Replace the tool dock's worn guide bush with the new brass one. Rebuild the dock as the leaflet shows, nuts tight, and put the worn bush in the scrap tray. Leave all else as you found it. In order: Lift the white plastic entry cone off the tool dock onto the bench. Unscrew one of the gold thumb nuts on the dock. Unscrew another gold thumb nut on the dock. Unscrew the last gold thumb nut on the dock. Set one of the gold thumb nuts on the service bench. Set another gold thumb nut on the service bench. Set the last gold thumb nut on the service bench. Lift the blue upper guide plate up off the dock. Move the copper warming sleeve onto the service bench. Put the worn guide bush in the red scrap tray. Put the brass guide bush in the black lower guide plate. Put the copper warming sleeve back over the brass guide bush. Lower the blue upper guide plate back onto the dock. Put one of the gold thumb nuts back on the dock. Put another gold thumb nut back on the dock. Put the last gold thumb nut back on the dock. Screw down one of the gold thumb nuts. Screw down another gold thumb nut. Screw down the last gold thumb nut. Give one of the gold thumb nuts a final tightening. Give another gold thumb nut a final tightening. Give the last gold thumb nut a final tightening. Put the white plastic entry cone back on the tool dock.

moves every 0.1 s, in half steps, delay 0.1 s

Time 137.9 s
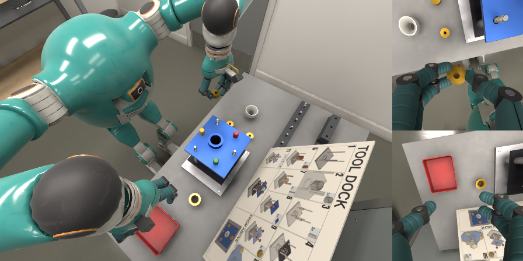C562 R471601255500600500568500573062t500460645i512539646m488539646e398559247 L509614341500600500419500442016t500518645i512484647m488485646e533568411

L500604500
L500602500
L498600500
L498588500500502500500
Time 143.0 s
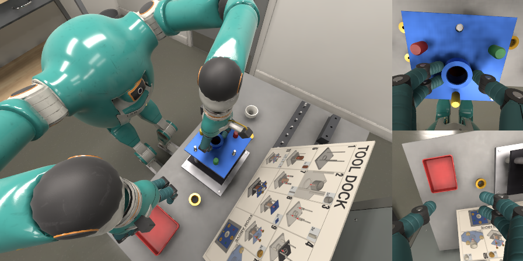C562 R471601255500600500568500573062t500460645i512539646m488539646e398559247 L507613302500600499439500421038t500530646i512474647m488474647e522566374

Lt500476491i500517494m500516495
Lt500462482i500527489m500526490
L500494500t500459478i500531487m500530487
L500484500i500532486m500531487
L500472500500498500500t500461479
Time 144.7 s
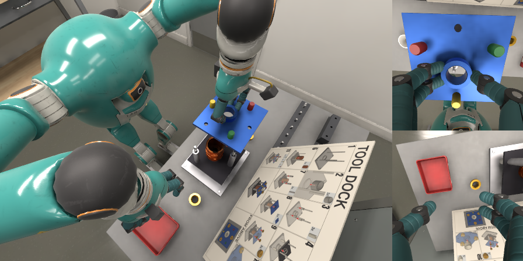C562 R477602262500600500568500573062t500460645i512539646m488539646e407557250 L517591315500600499439499420034t500526644i512474647m488475646e523555389

R566508587 L557498576e525508573
R566510587 L557498576e521510571
R564508585 L555496574e515508567
R564508585 L549498566e511508560
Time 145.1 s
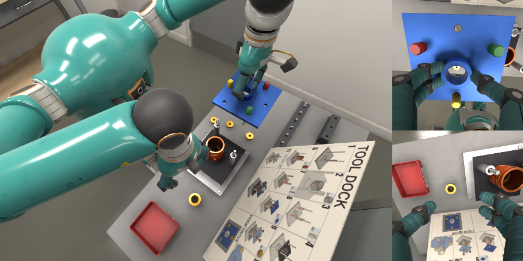C562 R492604281500600500568500573062t500460645i512539646m488539646e424555259 L530592332500600499439499420034t500526644i512474647m488475646e528557405

R566508583 L538498552
R557508574 L525496533
R542508556e546498544
R525504533502500500500 L500496500
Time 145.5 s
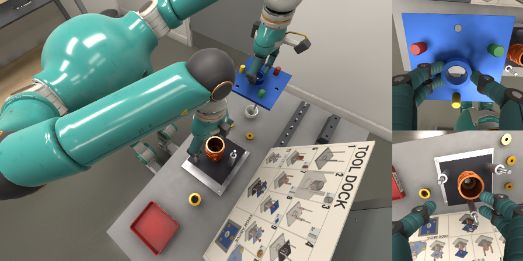C562 R505606298500600499568500573062t500460645i512539646m488539646e438555270 L538592342500600499439499420034t500526644i512474647m488475646e529559411

R509500514
R500500502
hold
hold
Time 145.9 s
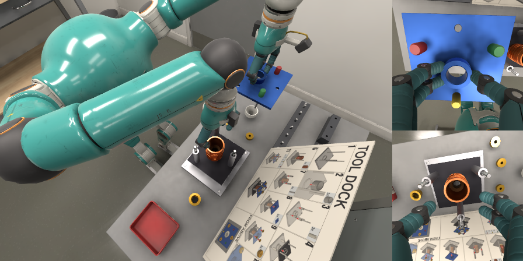C562 R507606301500600500568500573062t500460645i512539646m488539646e439555271 L537592341500600500439500420034t500526644i512474647m488475646e529559411

R500516498
R500532496
R500544496
R500550498
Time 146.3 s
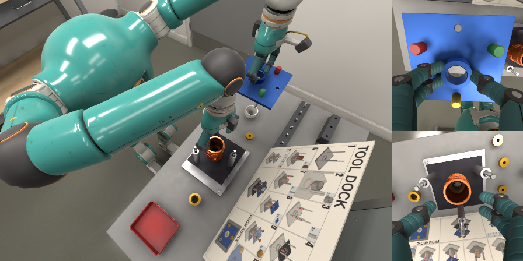C562 R507612301500600500568500573062t500460645i512539646m488539646e439558270 L537592341500600500439500420034t500526644i512474647m488475646e529559411

R498552498
R500548500
R500542500e504512496
R500534500
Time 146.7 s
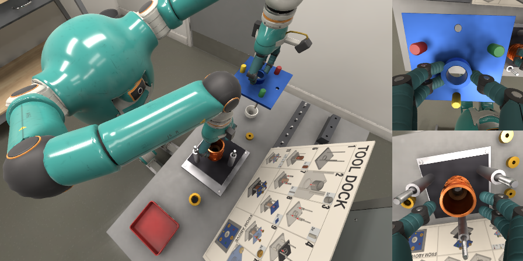C562 R507623301500600500568500573062t500460645i512539646m488539646e440562268 L537592341500600500439500420034t500526644i512474647m488475646e529559411

R500518500
hold
R500500500
Lt500462480
Rt500504500i500496500m500496500
Rt500505500i500495500m500495500
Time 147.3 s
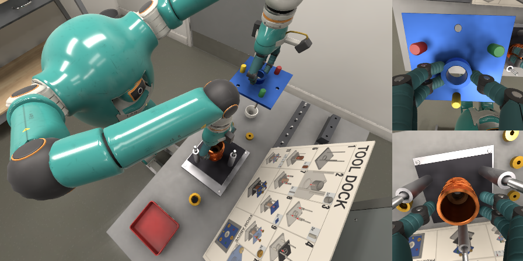C562 R507626301500600500568500573062t500460645i512539646m488539646e440563267 L537592341500600500439500420034t500526644i512474647m488475646e529559411

Rt500505500
Rt500505500i500495500m500495500
Rt500505500i500495500m500495500
Rt500505500i500495500m500495500
